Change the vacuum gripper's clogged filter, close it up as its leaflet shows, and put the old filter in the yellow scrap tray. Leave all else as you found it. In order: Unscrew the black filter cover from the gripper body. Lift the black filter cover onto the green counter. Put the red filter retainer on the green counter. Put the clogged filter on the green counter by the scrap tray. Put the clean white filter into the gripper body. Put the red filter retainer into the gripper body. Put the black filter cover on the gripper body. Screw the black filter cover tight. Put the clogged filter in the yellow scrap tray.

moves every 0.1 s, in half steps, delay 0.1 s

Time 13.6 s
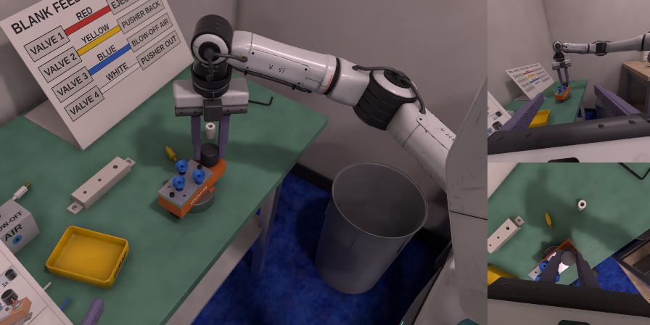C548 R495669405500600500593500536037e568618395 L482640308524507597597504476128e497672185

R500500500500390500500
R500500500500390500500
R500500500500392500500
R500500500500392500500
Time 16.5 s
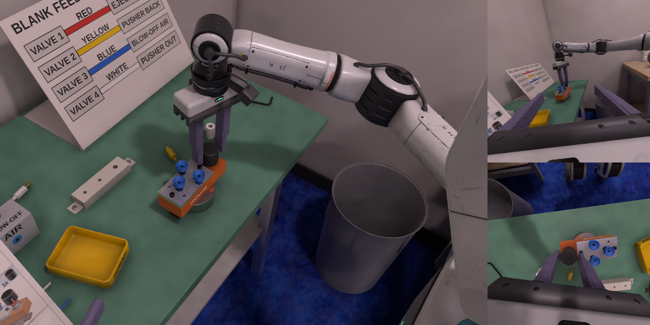C548 R495668406500600500413500452047e569616395 L482640308524507597597504476128e497672185

R500500500498610500500
R500500500500610500500
R500500500500610500500
R500500500500608500500
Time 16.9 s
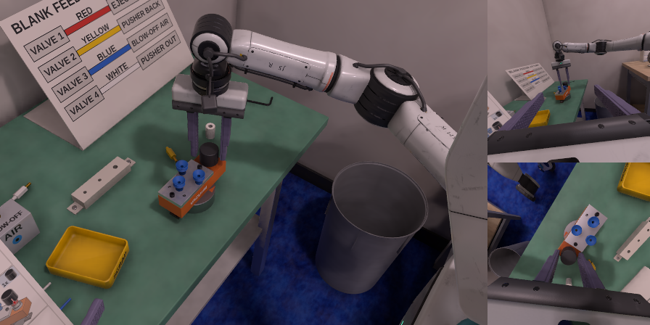C548 R495668406500600500406500533047e568616395 L482640308524507597597504476128e497672185

R500500500500608500500
R500500500500610500500
R500500500500610500500
R500500500500610500500
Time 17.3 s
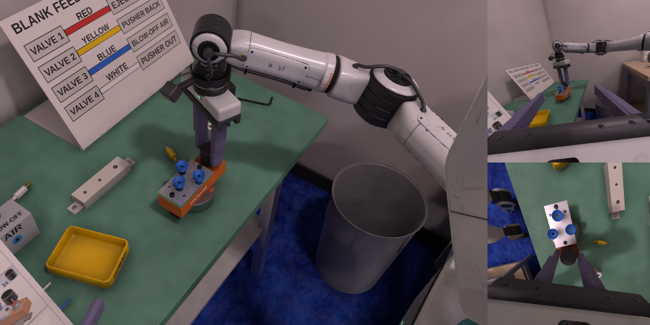C548 R495668406500600500461500592047e568616395 L482640308524507597597504476128e497672185

R500500500500610500500
R500500500500610500500
R500500500500610500500
R502500500500608500500
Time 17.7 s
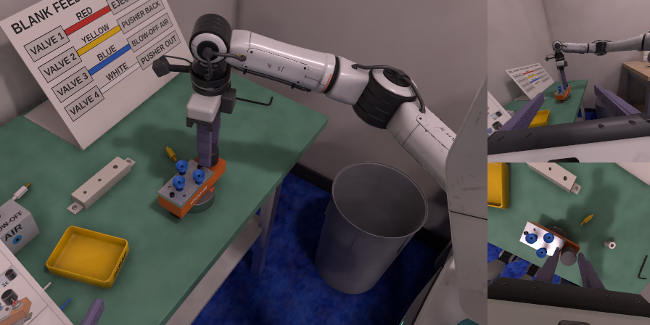C548 R495668406500600500542500591047e568617395 L482640308524507597597504476128e497672185

R502502500500608500500
R500502500500610502500
R498500500500610502500
R500498500500610500500
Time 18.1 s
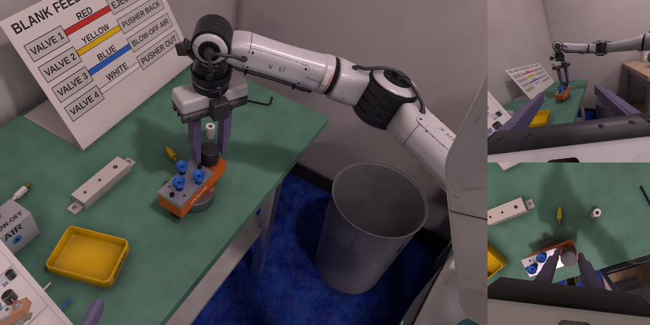C548 R495669406499600500592501539047e568618395 L482640308524507597597504476128e497672185

R500500500500610498500
R500500500500602500500
R500500500500562500500
R500500500500522500500
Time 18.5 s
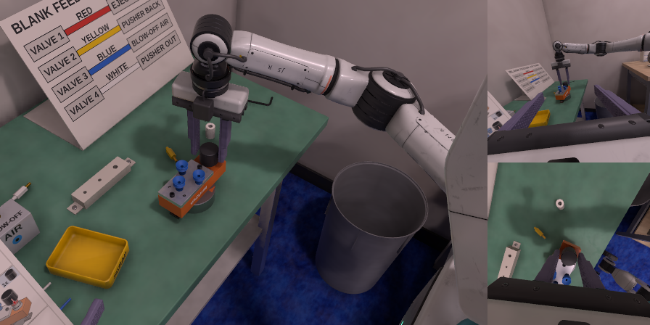C548 R495668406500600500594500465047e568618395 L482640308524507597597504476128e497672185

hold
R500500500500498500486
hold
hold
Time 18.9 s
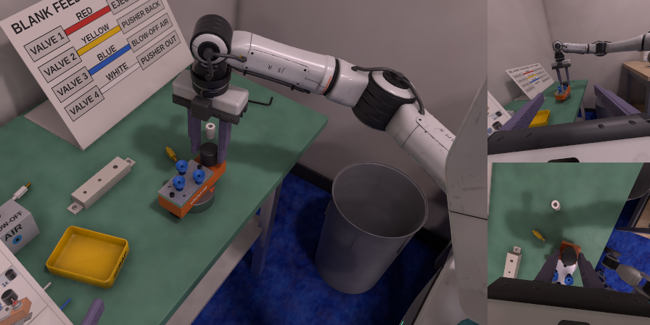C548 R495669406500600500592500461047e568618395 L482640308524507597597504476128e497672185

hold
hold
hold
R500500500500492500493
R500500500500454500504
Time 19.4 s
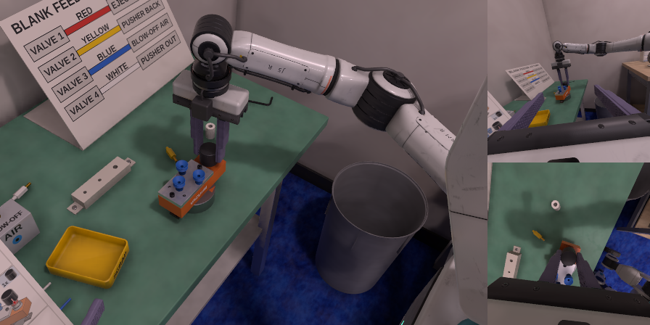C548 R495669406500600500592500461037e568618395 L482640308524507597597504476128e497672185

R500500500500414500500
R500500500500394500500
R500500500500390500500
R500500500500390500500
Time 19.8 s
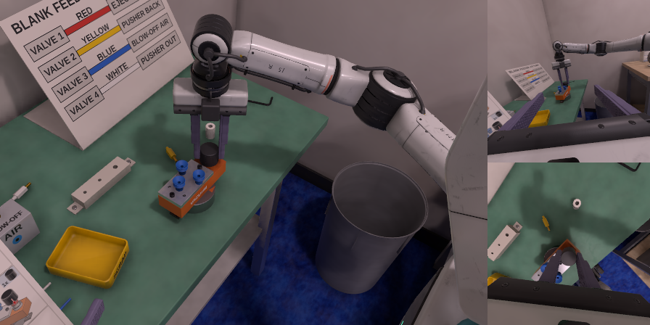C548 R495669405500600500597500526037e568618395 L482640308524507597597504476128e497672185

R500500500500390500500
R500500500500390500500
R500500500500390500500
R500500500500392500500
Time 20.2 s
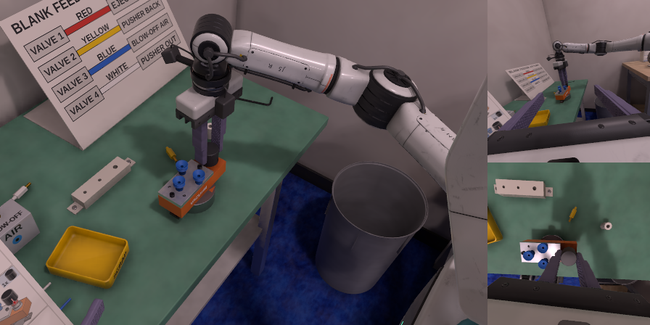C548 R495668405500600500555500584037e568617395 L482640308524507597597504476128e497672185

R500500500500392500500
R502500502500390500500
R502500502500390500500
R502500502502390500500
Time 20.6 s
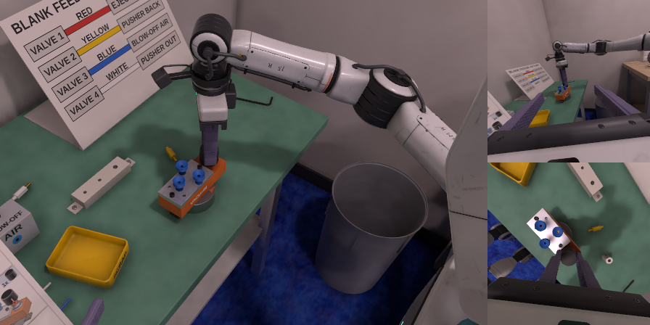C548 R495668405500600500475500597037e568617395 L482640308524507597597504476128e497672185

R500500502502390500500
R500500502500390500500
R500500502500390500500
R500500502500392502500
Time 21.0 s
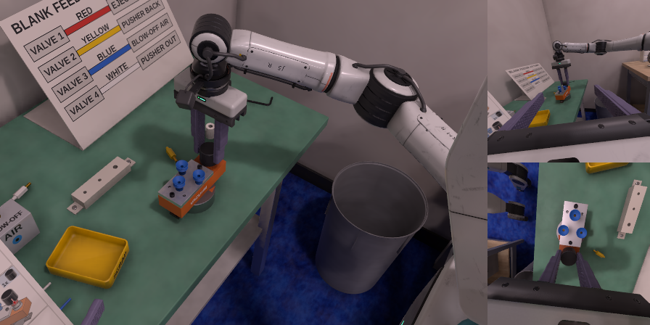C548 R495668405500600500411500546037e568616395 L482640308524507597597504476128e497672185

R500500502500392502500
R500500502502390500500
R500500502502390502500
R500500502500390502500
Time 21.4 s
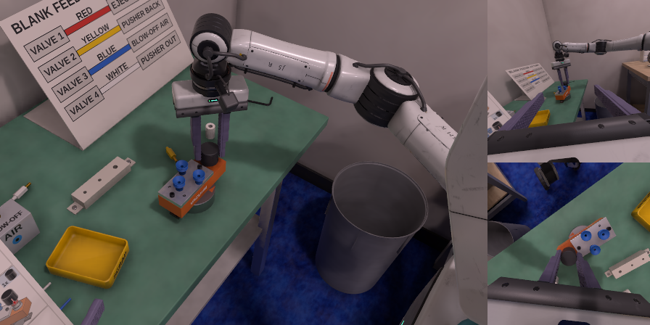C548 R495668405500600500410500455037e568616395 L482640308524507597597504476128e497672185

R500498502500398500510
R500500502500436500500
hold
hold
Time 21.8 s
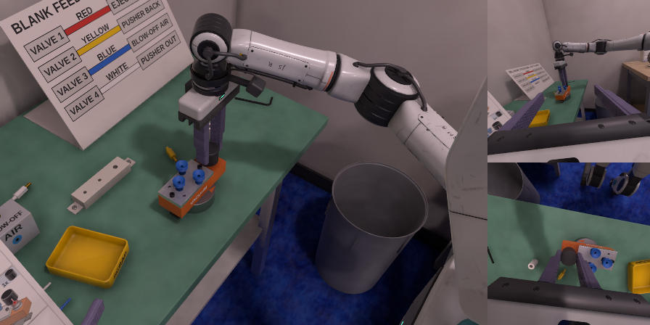C548 R496668405500600500450500413046e568615395 L482640308524507597597504476128e497672185

hold
hold
R498500500500546500500
R498500500500592500500
R500500500500608500500
